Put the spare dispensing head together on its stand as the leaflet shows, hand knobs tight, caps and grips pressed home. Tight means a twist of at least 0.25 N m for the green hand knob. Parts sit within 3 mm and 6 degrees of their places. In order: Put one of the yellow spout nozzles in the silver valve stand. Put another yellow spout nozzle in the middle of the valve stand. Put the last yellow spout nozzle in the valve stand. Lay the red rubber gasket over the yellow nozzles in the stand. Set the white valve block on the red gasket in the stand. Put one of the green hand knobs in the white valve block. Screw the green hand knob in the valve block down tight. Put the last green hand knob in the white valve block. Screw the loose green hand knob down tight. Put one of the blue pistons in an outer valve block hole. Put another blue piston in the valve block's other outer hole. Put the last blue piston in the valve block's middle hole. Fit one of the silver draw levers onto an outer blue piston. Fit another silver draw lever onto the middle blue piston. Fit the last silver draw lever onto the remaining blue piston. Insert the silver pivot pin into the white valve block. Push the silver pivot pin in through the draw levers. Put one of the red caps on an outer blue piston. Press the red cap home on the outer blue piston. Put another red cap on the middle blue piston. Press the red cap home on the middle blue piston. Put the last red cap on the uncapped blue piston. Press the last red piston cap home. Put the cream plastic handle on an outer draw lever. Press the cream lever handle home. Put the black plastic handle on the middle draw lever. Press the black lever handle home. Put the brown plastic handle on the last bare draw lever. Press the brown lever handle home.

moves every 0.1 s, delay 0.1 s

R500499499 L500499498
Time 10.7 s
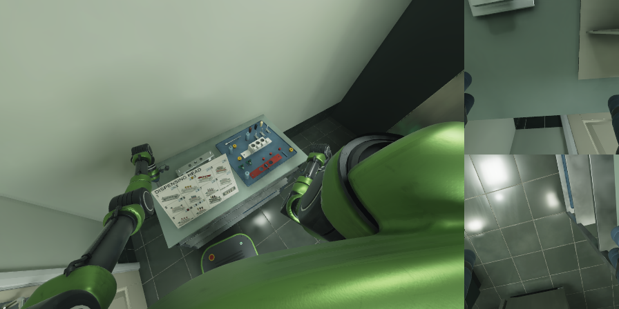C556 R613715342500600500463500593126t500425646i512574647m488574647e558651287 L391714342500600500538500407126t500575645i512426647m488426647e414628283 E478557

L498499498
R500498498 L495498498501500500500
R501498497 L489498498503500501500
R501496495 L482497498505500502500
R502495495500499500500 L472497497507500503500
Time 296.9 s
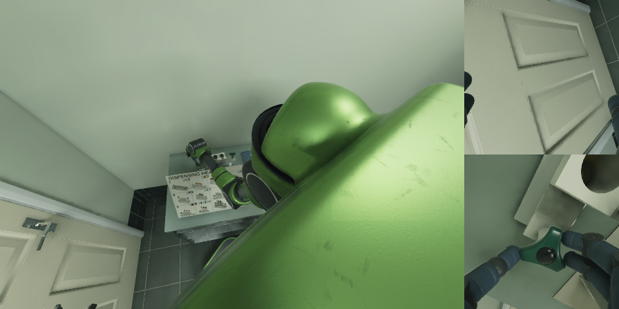C555 R443718393500600501575501434041t500471645i512527646m488529647e508652312 L360702213435571527565571473126t500575645i512426647m488426647e471656199 E448555

Rt500494500i500507500m500506500
Rt500493500
hold
Rt500497500
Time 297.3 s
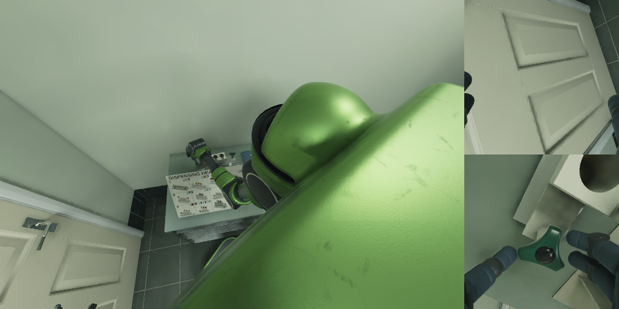C555 R443718393500600501575500434052t500465645i512534646m488535647e508652312 L360703213435571527565571473126t500575645i512426647m488426647e471657199 E448555

hold
R501497500
R501493500
R501489500
R501486499
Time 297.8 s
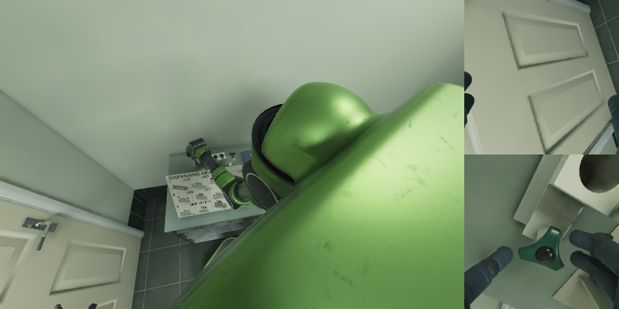C555 R443717393500600501575500434055t500463645i512535646m488535647e508652312 L360703213435571527565571473126t500575645i512426647m488426647e471657199 E448555

R500486499500497500500
R500488498499491500500
R499491498500484500500
R500494498500479500500
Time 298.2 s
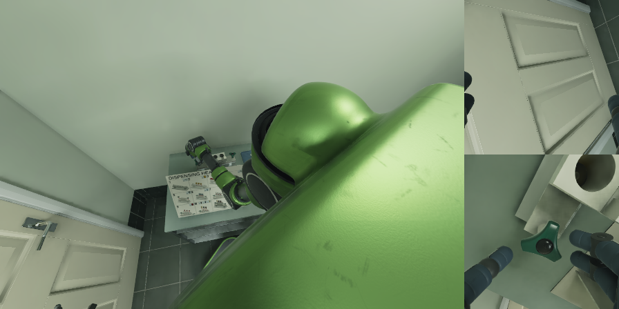C555 R443713393500600500578500438055t500463645i512535646m488535647e508652313 L360703213435571527565571473126t500575645i512426647m488426647e471657199 E448555

R500497498500477500500
R500498499500476500500
R500499498500476500500
R501499499500476500500
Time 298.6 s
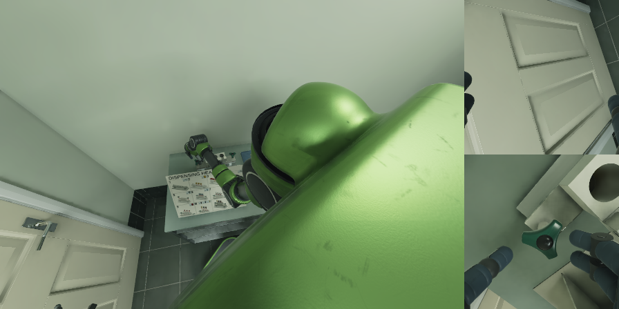C555 R442713393500600501592500460055t500463645i512535646m488535647e508651315 L360703213435571527565571473126t500575645i512426647m488426647e471657199 E448555

R501499499500476500500
R501499499499476500500
R501499498499476500500
R501499498499476501500
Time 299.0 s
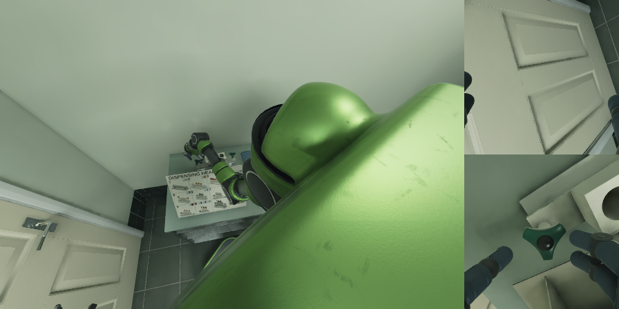C555 R443713392501600500599500486055t500463645i512535646m488535647e507650318 L360703213435571527565571473126t500575645i512426647m488426647e471657199 E448555

R500499498500476501500
R500499497500476501500
R500499497500476500500
R500498498500476500500
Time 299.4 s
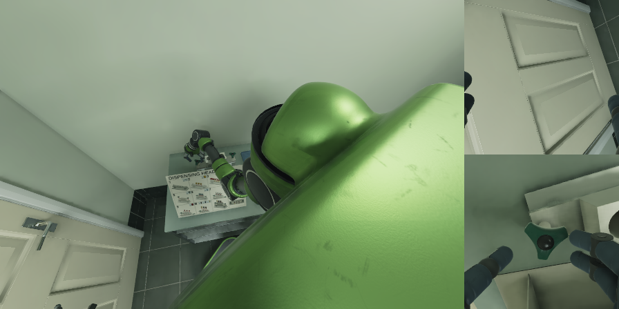C555 R442713392500600500599500513055t500463645i512535646m488535647e505648321 L360703213435571527565571473126t500575645i512426647m488426647e471657199 E448555

R501499498500476500500
R501499498500475500500
R502499499500475500500
R501499499499476500500
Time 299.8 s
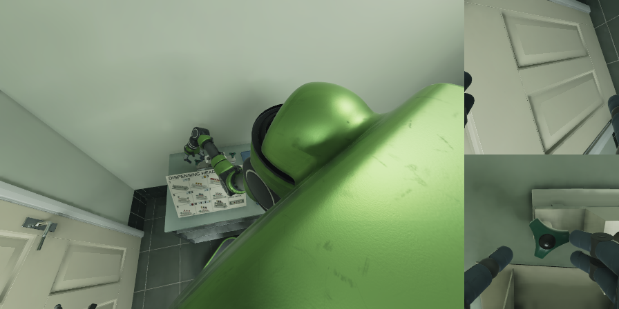C555 R442713391500600501592500540055t500463645i512535646m488535647e503646325 L360703213435571527565571473126t500575645i512426647m488426647e471657199 E448555

R501499499499476500500
R502499498499476500500
R502499498500476500500
R502499498500476500500
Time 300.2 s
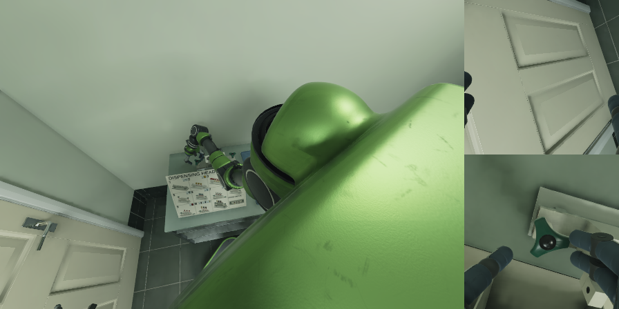C555 R443713391500600500577500564055t500463645i512535646m488535647e501643330 L360703213435571527565571473126t500575645i512426647m488426647e471657199 E448555

R501499499500476500500
R502499499500476500500
R502499499500476500500
R502499498500476500500
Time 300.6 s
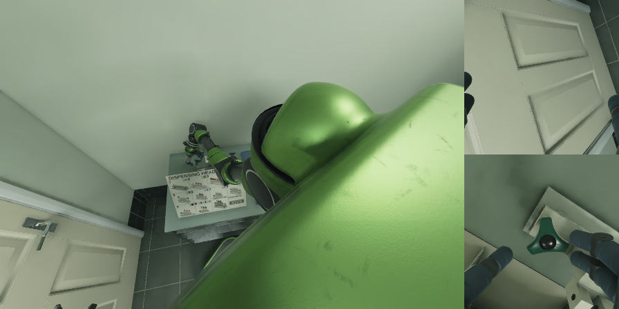C555 R443713391499600500557500582055t500463645i512535646m488535647e498640333 L360702213435571527565571473126t500575645i512426647m488426647e471657199 E448555

R502499498500476500500
R501501498500476499500
R501503498500478499500
R501506498500483499500
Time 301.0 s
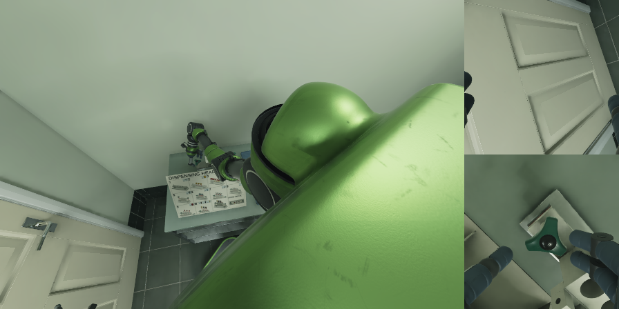C555 R444713391500600500533500594055t500463645i512535646m488535647e495636337 L360702213435571527565571473126t500575645i512426647m488426647e471657199 E448555

R501508499500488500500
R501510499
R501510499
R501510499
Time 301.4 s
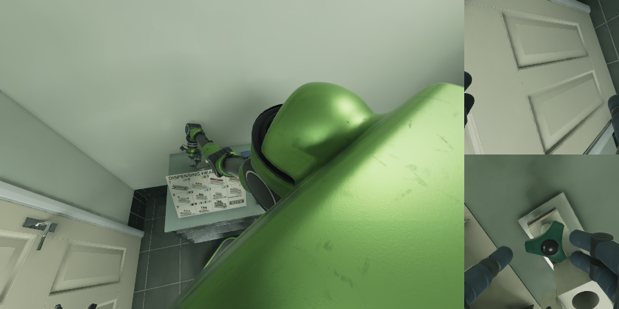C555 R444716390500600500520500598055t500463645i512535646m488535647e493634339 L360703213435571527565571473126t500575645i512426647m488426647e471657199 E448555

R502508500
R501505500
hold
hold
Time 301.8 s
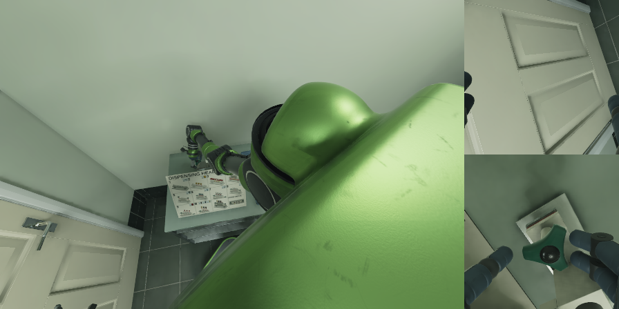C555 R444719391500600500520500598055t500463645i512535646m488535647e492632340 L360702213435571527565571473126t500575645i512426647m488426647e471657199 E448555

R501499499t500505500i500496500m500495500
hold
Rt500505500i500496500m500495500
Rt500505500i500496500m500495500
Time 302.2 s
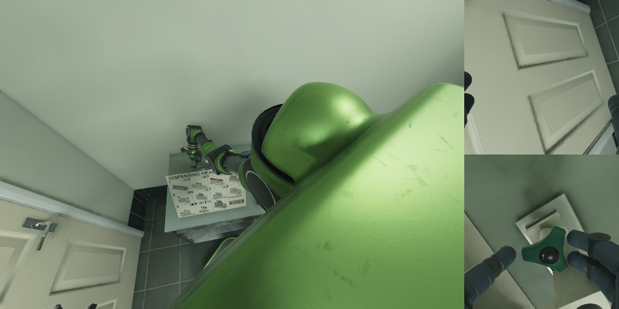C555 R444719391500600500520500598047t500467645i512531646m488532647e492632340 L360702213435571527565571473126t500575645i512426647m488426647e471657199 E448555

Rt500505500i500496500m500499500
Rt500505500i500496500
Rt500505500i500496500
Rt500505500i500501500
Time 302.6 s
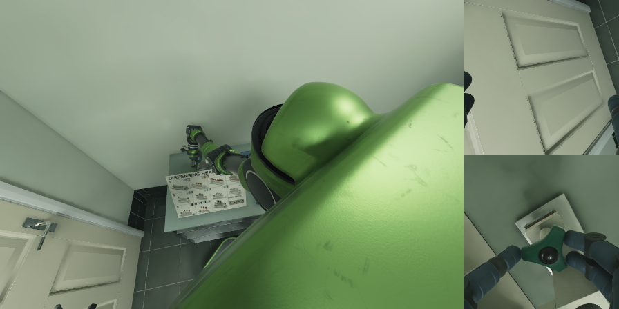C555 R444719391500600500520500598040t500474646i512529646m488531647e492632340 L360702213435571527565571473126t500575645i512426647m488426647e471657199 E448555

Rt500502500i500498500m500497500
Rt500507498i500493499m500492499
Rt500512495i500488497m500487497
Rt500514495i500487497m500487497
Rt500515496i500487497m500486497
Rt500514496
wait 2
R500498499500503500500
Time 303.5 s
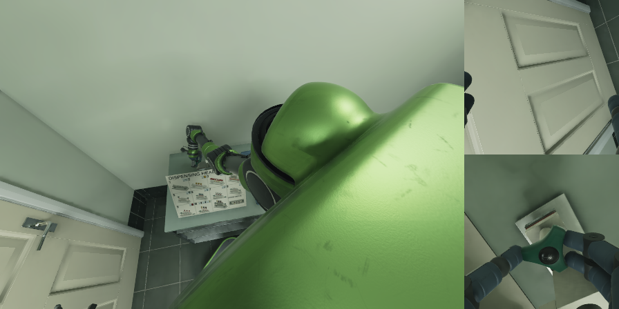C555 R444719391500600500520500598037t500475645i512528646m488530647e492632340 L360702213435571527565571473126t500575645i512426647m488426647e471657199 E448555

R500498499500506500500
R500498499500513500500
R499498499500519500500
R499498499500523500500
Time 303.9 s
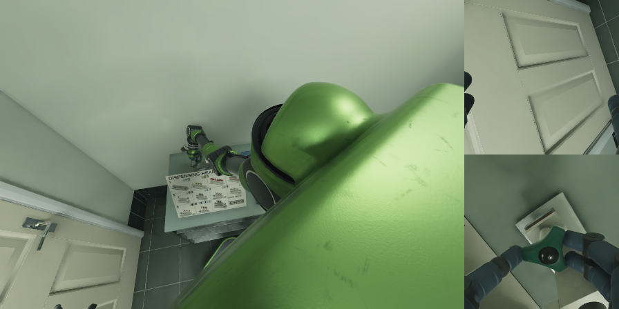C555 R444719391500600500531500595037t500475645i512527646m488530647e493634339 L360702213435571527565571473126t500575645i512426647m488426647e471657199 E448555

R499497499500525500500
R500497499500525501500
R500497499500525501500
R500497500500525501500
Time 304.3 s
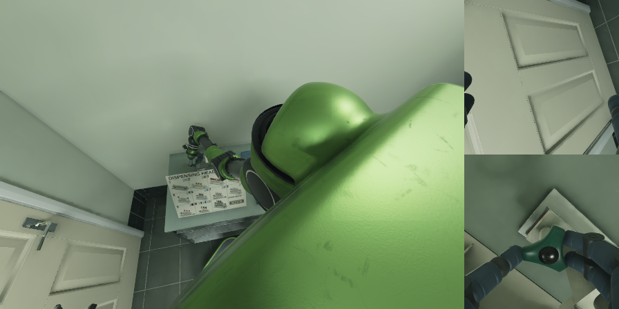C555 R443719391500600500556500583037t500475645i512527646m488530647e497638335 L360702213435571527565571473126t500575645i512426647m488426647e471656199 E448555

R500497500500525500500
R500498500500525500500
R500498500500525500500
R500497500500526500500
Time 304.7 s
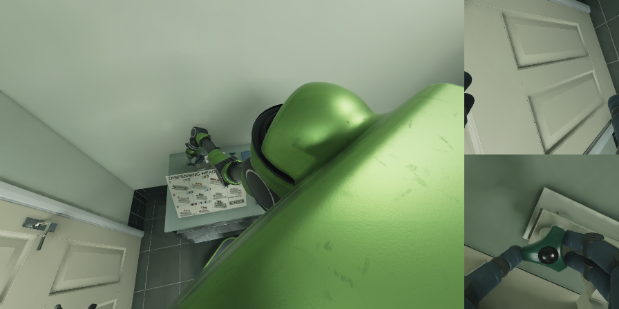C555 R443719391500600500577500564037t500474645i512527646m488529647e500642331 L360702212435571527565571473126t500575645i512426647m488426647e471656199 E448555

R500497499501526500500
R500497499501525500500
R500498499501525501500
R501498500500525501500
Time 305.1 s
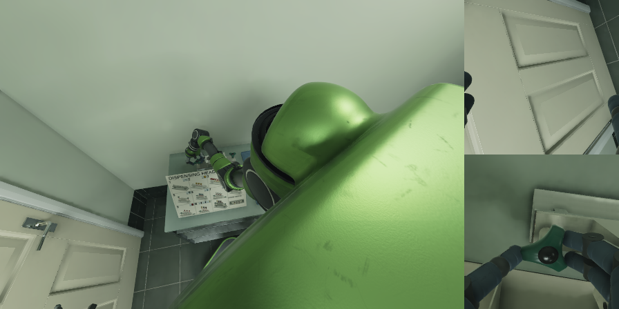C555 R443719391500600500592500540037t500474645i512527646m488529647e503645326 L360702213435571527565571473126t500575645i512426647m488426647e471656199 E448555

R501498500500525501500
R501498500500525500500
R501498499500525500500
R501498499501525500500
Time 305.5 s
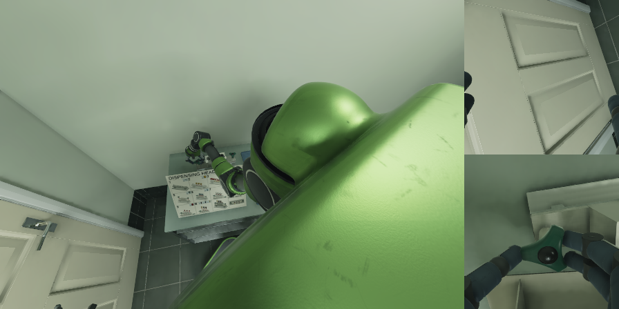C555 R442719392500600500599500512037t500474645i512527646m488529647e505648322 L360703213435571527565571473126t500575645i512426647m488426647e471656199 E448555

R501498499501525500500
R501498499501525500500
R501497499500525500500
R501498499500525500500
